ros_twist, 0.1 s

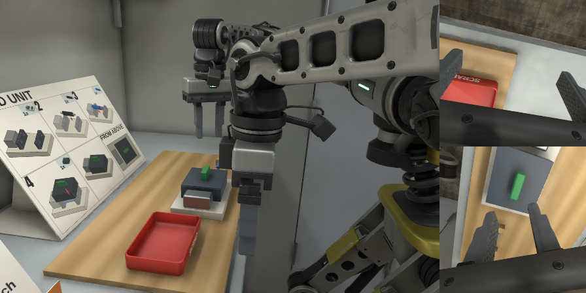R 434 17 176, 0 0 -100, 87 50 0, 36. L 318 302 142, 0 0 -100, 0 100 0, 110. Base. Camera 308 673 376, 14 -93 -33, -99 -16 3

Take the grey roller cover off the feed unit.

right_twist: {linear: {x: 0.011, y: 0.019, z: -0.062}, angular: {x: 0.00, y: 0.00, z: -0.70}}
right_gripper: {position: 0.036}
left_twist: {linear: {x: 0.000, y: 0.000, z: 0.000}, angular: {x: 0.00, y: 0.00, z: 0.00}}
left_gripper: {position: 0.110}
cmd_vel: {linear: {x: 0.000, y: 0.000}, angular: {z: 0.00}}
